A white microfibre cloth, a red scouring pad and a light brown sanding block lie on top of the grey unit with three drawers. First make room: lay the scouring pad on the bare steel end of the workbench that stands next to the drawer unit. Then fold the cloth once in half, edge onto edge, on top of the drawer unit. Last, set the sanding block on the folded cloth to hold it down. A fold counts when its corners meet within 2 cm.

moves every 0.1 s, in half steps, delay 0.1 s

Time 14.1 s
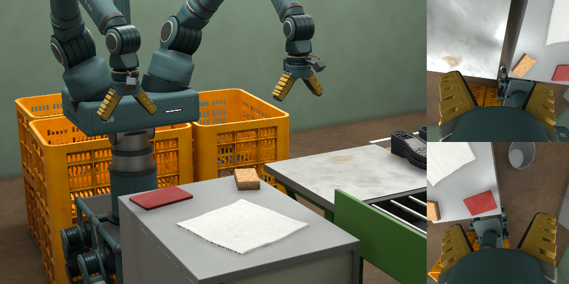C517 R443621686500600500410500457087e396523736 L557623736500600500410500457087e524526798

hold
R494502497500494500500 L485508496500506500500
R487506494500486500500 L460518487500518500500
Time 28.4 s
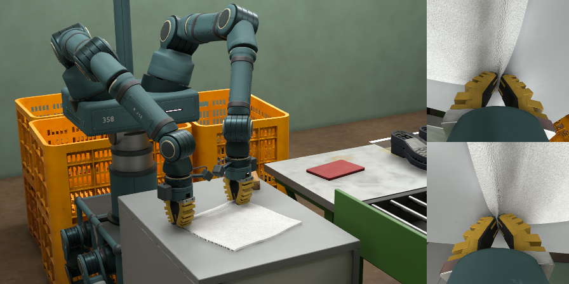C517 R475682661500600499567500426001e422588709 L513682696500600500432500574002e516573756

hold
R493486511500504500500 L499486504502506500500
R485462522500510500500 L497462506502512500500
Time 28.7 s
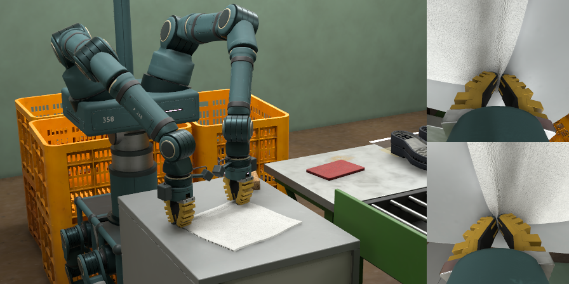C517 R475682662500600499567500426001e421586709 L513682696500600500433500574002e516572756

R476430531500518500500 L493430507500516500500
R471408540502522500500 L493408511500520500500
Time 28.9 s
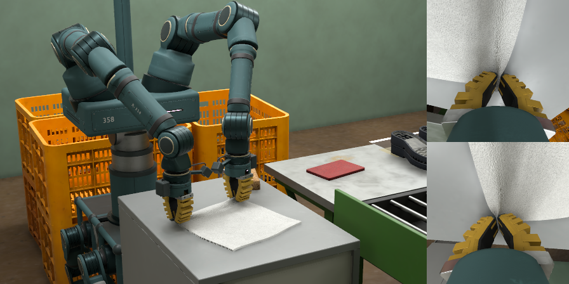C517 R474678664500600499565500424001e420582709 L513678696500600500436500577002e516570757

R467398545502524500500 L493398511500524500500e515432536
R468400547502524500500 L491402511502524502500e513438539
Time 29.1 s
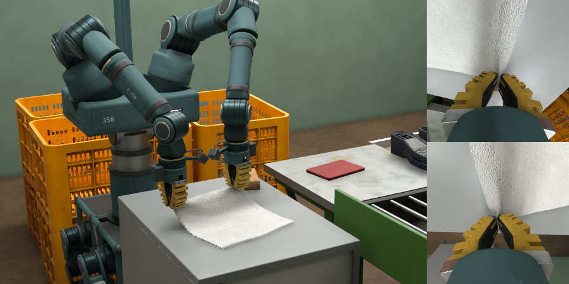C517 R471669668500600499558499419001e416571710 L512668698500600500441500581002e517563760

R469400544502522500500 L491402511502522502500
R471398544502520502500 L487398512500520500500
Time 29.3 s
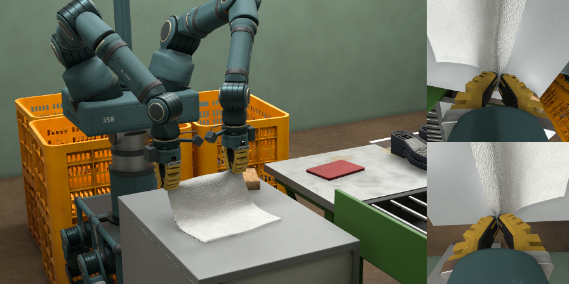C517 R467658673500600499551499414001e412559712 L511658699500600500449500586002e519556764

R477398537502512502500e458424534 L484400516500512500500
R482400529 L482402520
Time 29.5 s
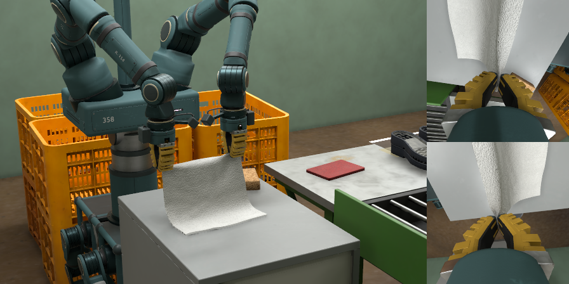C517 R464648677500600500545500410001e408549716 L510647700500600500455500590002e518549768

R486414514 L488418514
R494440499500500498500 L496442499500500500500
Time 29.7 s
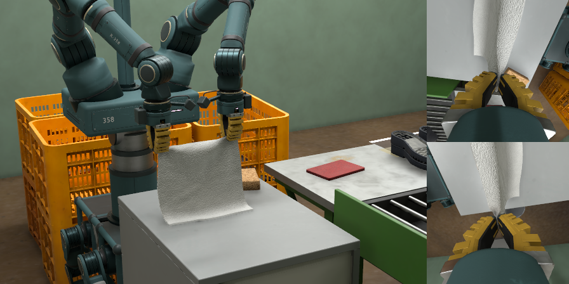C517 R462637681500600500543500410001e403542720 L508636702500600500457500590002e518542773

R512494468496500497500 L512496468496500499500
R526540440492500497500 L526540440491500495500
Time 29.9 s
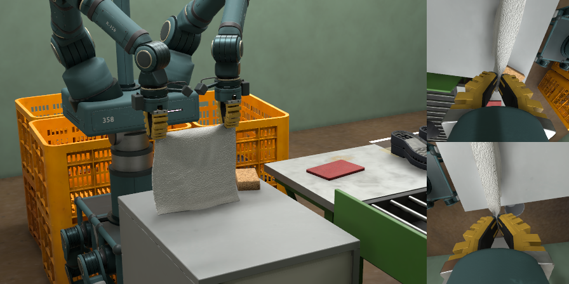C517 R461630681501600499543499410001e401538722 L507629703500600500457500590002e517538775

R538552420489500495500 L538554420487500494500
R543540412485500492500 L543542412485500492500
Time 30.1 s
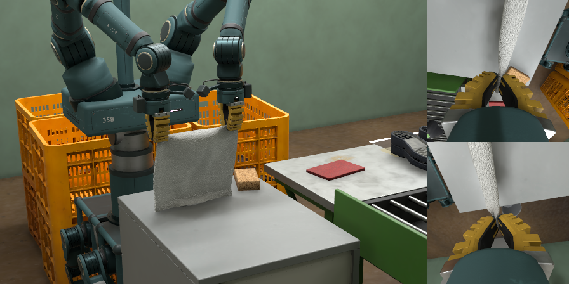C517 R464633675502600496543496410001e404542720 L510633697502600497457504590002e517543771

R543534414481500490500 L543536414481500490500
R541542416481500490500 L539542416481500490500
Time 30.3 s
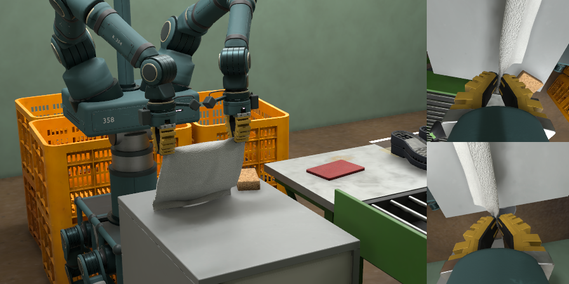C517 R468638666504600492543491410001e408549716 L514638688504600492457509590002e516549766

R537560425485500492500 L537562425485500492500
R528576438487500496500 L530578438489500495500
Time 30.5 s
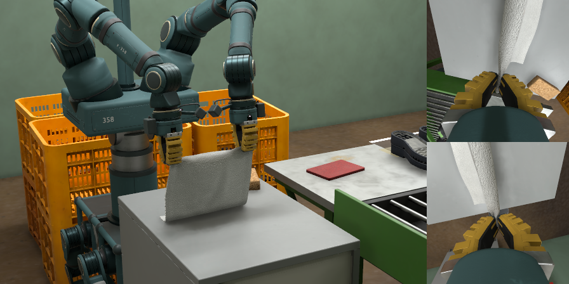C517 R473642657508599485542483411001e412556714 L518642679507599485458517589002e515556762

R517588461492500497500 L519590461492500497500
R510596483498500498500 L510596483496500499500
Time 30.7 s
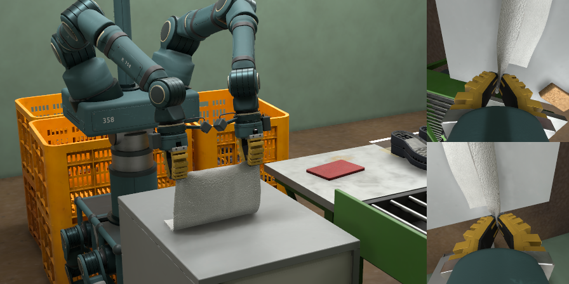C517 R476650650509598481542479412001e416565712 L521650672509598482458520588002e514566757

R495584509506500503500 L495584511508500503500
R484560530515500508500 L486562530517500508500
